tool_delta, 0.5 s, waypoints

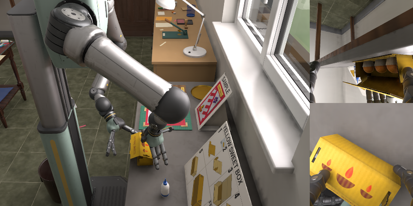R -29 900 916, -16 94 31, 50 35 -79, 101, tips 0 -60 145, 23 102 129, 0 59 147, -23 102 129. L -137 936 973, 54 54 -65, 81 -13 57, 126, tips 0 76 145, 23 -103 129, 0 -74 147, -23 -103 129. Base. Camera 963, 0 58 81, 100 1 0

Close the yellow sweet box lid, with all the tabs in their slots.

R500501502497500498499t500501500i500500500m500499500r500500501 L499500502500500500499t500499501i500499500m500500500r500500500 B500500500
